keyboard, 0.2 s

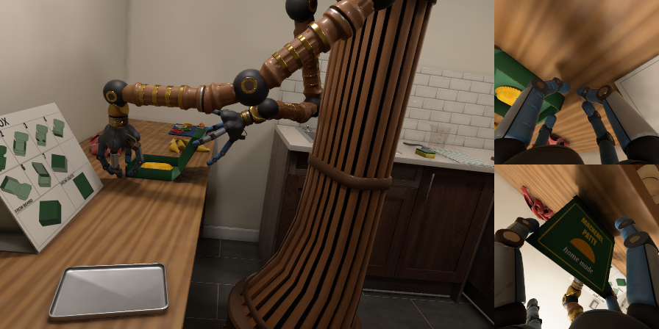R -144 296 1321, -87 50 -3, 3 -1 -100, 175, tips 0 -102 179, 105 0 182, 1 93 180, -144 0 159. L -389 414 1168, -1 97 23, 2 23 -97, 79, tips 0 15 180, 30 0 179, -2 -83 180, -30 0 179. Camera 1297, 4 28 96, 99 -13 0

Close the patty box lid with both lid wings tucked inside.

R> a16 r7 s1 l2 x15 L> x3
